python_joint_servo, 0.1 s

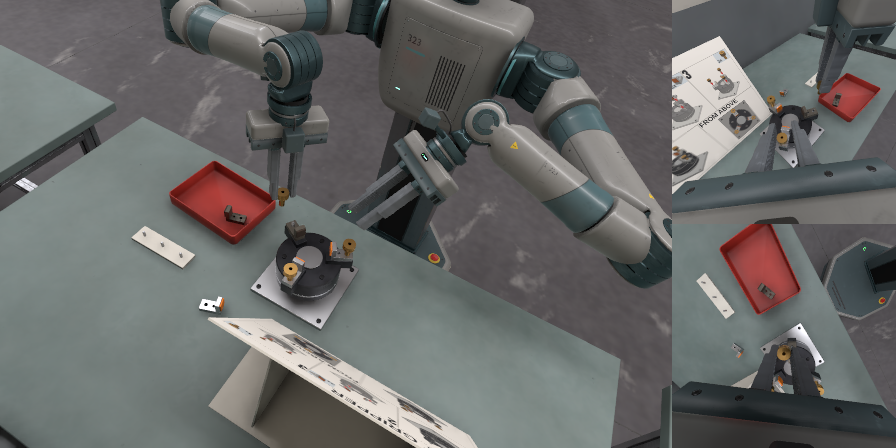R joints 97 26 -78 101 -85 101 -155, 596 -82 198, 8 2 -100, -78 63 -4, 24. L joints 84 43 -69 137 60 -78 -124, 568 71 212, 59 -45 -68, -61 -79 0, 28. Torso joints 654. Base. Camera 1063 237 805, -58 -25 -77, -52 84 12
right.servo_j([1.690, 0.458, -1.356, 1.770, -1.483, 1.766, -2.711])
right.gripper.move(0.024)
left.servo_j([1.468, 0.750, -1.196, 2.389, 1.056, -1.359, -2.170])
left.gripper.move(0.028)
torso.move(0.654)
base.move(0.000, 0.000, 0.000)

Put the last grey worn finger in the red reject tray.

right.servo_j([1.677, 0.658, -1.308, 1.956, -1.582, 1.680, -2.625])
right.gripper.move(0.000)
left.servo_j([1.468, 0.534, -1.268, 2.347, 0.861, -1.521, -1.948])
left.gripper.move(0.022)
